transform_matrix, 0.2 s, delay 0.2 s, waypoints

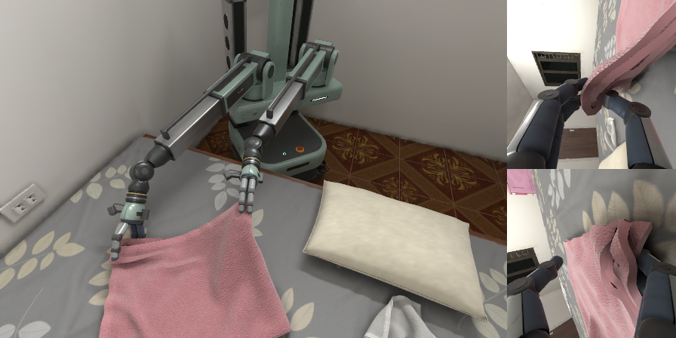R 617 -822 59, 73 -42 -53, -46 27 -85, 82, tips 0 -50 145, 12 49 147, -12 49 147. L 686 -466 174, 88 -47 -7, -6 4 -100, 6, tips 0 14 146, 12 -9 148, -12 -7 148. Camera 1068 -612 775, -63 28 -73, 39 92 1
right matrix: -0.501 -0.462 0.732 0.617 -0.866 0.266 -0.424 -0.822 0.001 -0.846 -0.533 0.059; gripper: 0.082; thumb: 0.000 -0.050 0.145; index: 0.012 0.049 0.147; middle: -0.012 0.049 0.147
left matrix: -0.467 -0.063 0.882 0.686 -0.884 0.036 -0.466 -0.466 -0.002 -0.997 -0.072 0.174; gripper: 0.006; thumb: 0.000 0.014 0.146; index: 0.012 -0.009 0.148; middle: -0.012 -0.007 0.148

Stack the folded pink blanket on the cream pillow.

right matrix: -0.524 -0.426 0.738 0.621 -0.852 0.265 -0.451 -0.834 -0.004 -0.865 -0.501 0.058; gripper: 0.075; thumb: 0.000 -0.046 0.145; index: 0.012 0.045 0.147; middle: -0.012 0.044 0.147
left matrix: -0.468 -0.067 0.881 0.686 -0.884 0.037 -0.466 -0.466 -0.001 -0.997 -0.076 0.174; gripper: 0.000; thumb: 0.000 0.004 0.142; index: 0.012 0.000 0.144; middle: -0.012 0.000 0.144
